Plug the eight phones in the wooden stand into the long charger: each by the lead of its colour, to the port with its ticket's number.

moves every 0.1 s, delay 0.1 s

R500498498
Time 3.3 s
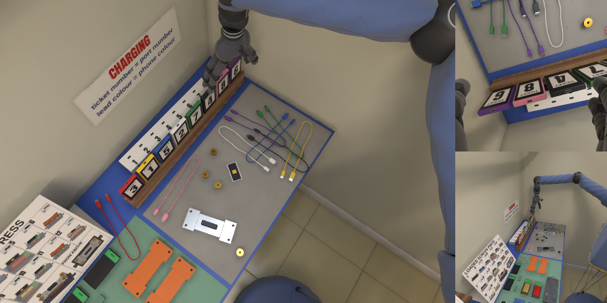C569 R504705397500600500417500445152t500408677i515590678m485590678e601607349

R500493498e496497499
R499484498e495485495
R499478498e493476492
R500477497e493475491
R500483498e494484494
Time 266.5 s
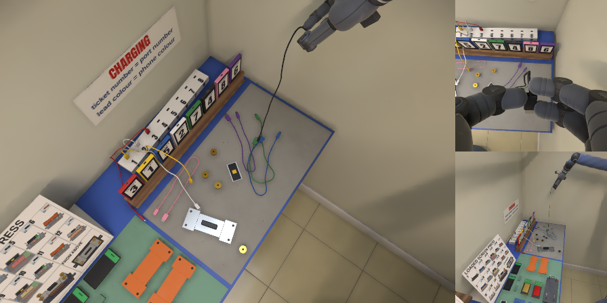C569 R546635373462588528559500580004t500484659i515506661m485515660e655580269

R498499499
hold
hold
hold
hold
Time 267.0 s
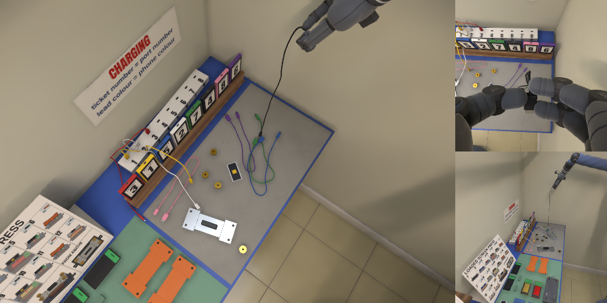C569 R546635373462588528559500580004t500484659i515506661m485515660e655580270

hold
hold
hold
hold
hold
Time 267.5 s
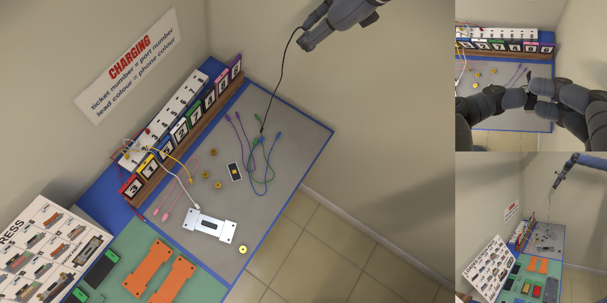C569 R546635373462588528559500580004t500484659i515506661m485515660e655580270

hold
hold
hold
hold
hold
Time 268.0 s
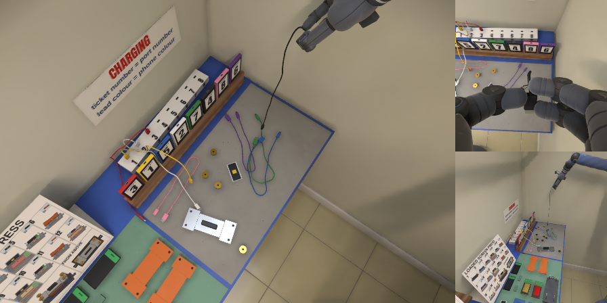C569 R546635373462588528559500580004t500484659i515506661m485515660e655580270

hold
hold
hold
hold
hold
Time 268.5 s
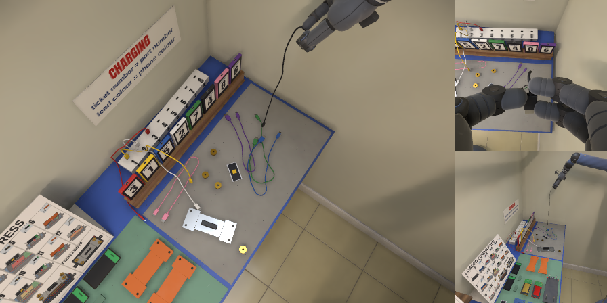C569 R546635373462588528559500580004t500484659i515506661m485515660e655580270

hold
hold
hold
hold
hold
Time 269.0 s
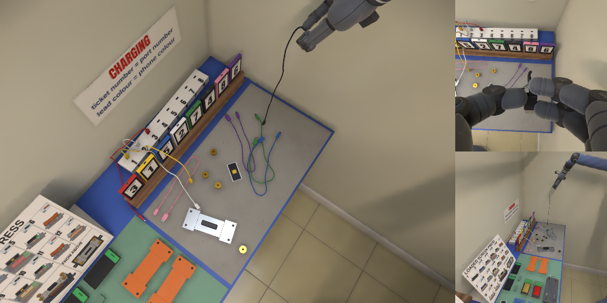C569 R546635373462588528559500580004t500484659i515506661m485515660e655580270

hold
hold
hold
hold
hold
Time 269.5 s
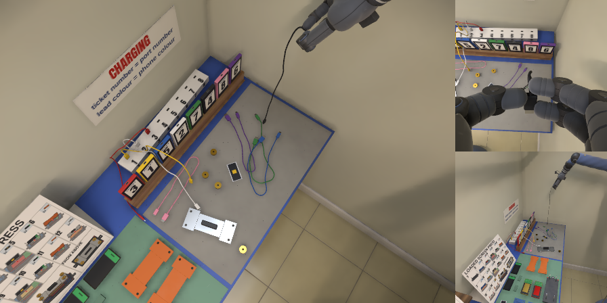C569 R546635373462588528559500580004t500484659i515506661m485515660e655580270

hold
hold
hold
hold
hold
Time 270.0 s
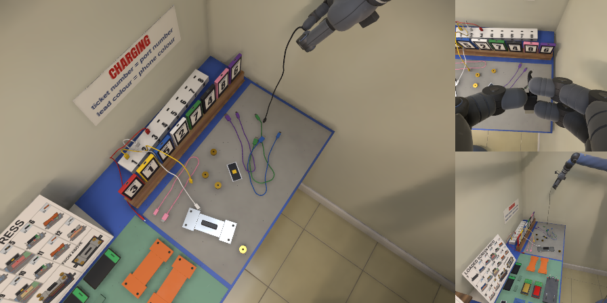C569 R546635373462588528559500580004t500484659i515506661m485515660e655580270

hold
hold
hold
hold
hold
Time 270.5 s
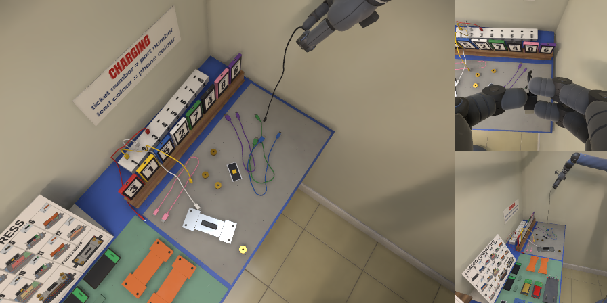C569 R546635373462588528559500580004t500484659i515506661m485515660e655580270

hold
hold
hold
hold
R497499495
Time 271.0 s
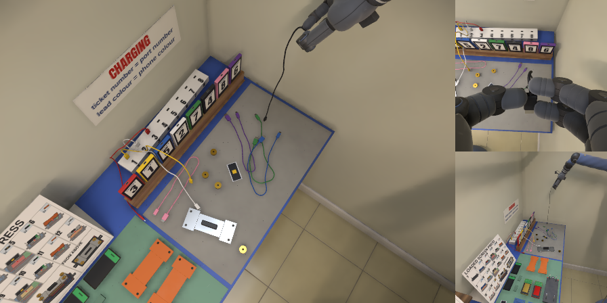C569 R546635373462588528559500580004t500484659i515506661m485515660e655580270

R493499492500500499500
R488499488499500499500
R483500484499499498500
R481500482498499498500
R480499481498500498500
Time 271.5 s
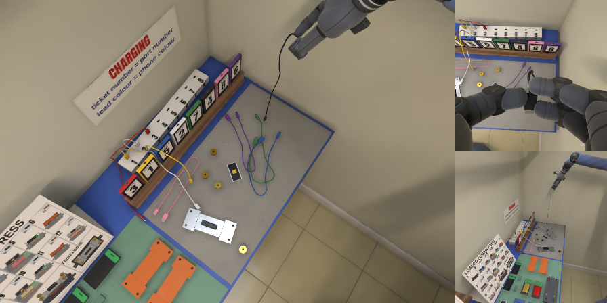C569 R539635367464590526559500581004t500484659i515506661m485515660e651578269

R480499480498500498500
R480499480498500497500
R480499480498500497500
R479500481498500498500e482498506
R480500481498500498500e482499506
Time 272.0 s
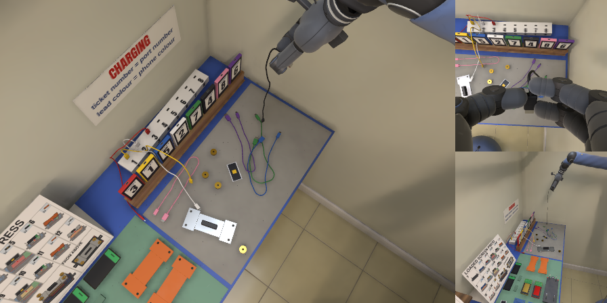C569 R528636357469592523559500581004t500484659i515506661m485515660e643574269

R481500481498500498500e481498505
R481501482498500498500
R482504484498499498500
R486509488499499498500
R491514492499500498500
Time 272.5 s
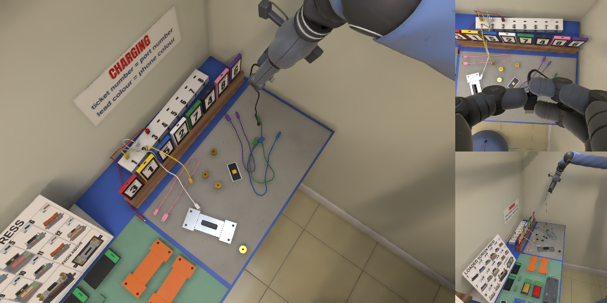C569 R519638349473594520559500581004t500484659i515506661m485515660e635572270

R495518496
R496521500499500499500
R493522502
R488521503
R481521504
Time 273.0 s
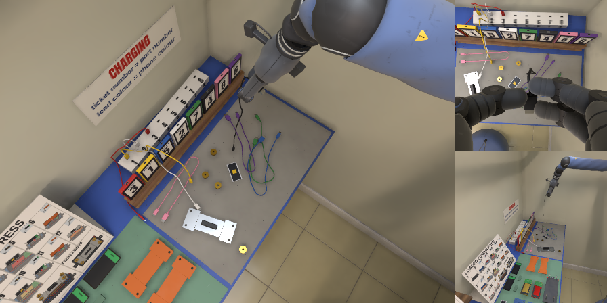C569 R514650350474595519559500581004t500484659i515506661m485515660e632576275

R474520506
R467520507501500501500
R463521507501500502500e471519521
R462522507502500503500e472521522
R461524508502500504500e472522521
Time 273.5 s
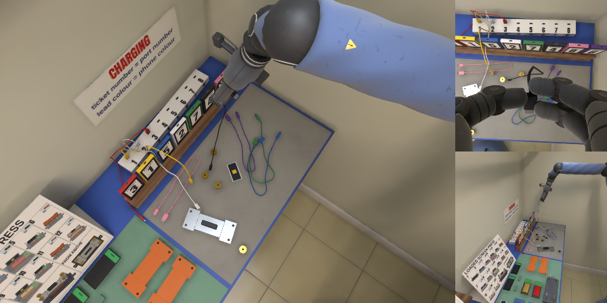C569 R496662354473594519559500581004t500484659i515506661m485515660e618583284

R461526508503500504500e473523521
R460529507504500505500
R460530506504500505500
R461530507504500505500
R462528508504500505500
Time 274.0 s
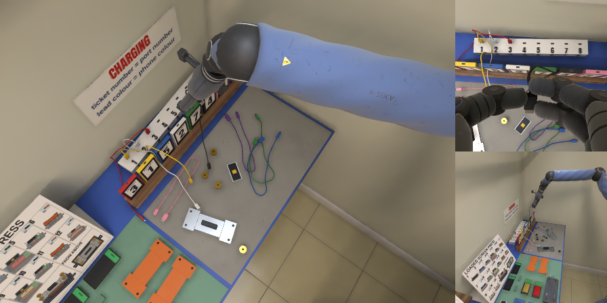C569 R474679359467591524559500581004t500484659i515506661m485515660e605593293

R464527508504500506500
R469524507504500506500
R475520507503500505500
R482512505503500503500
R489506502502500502500
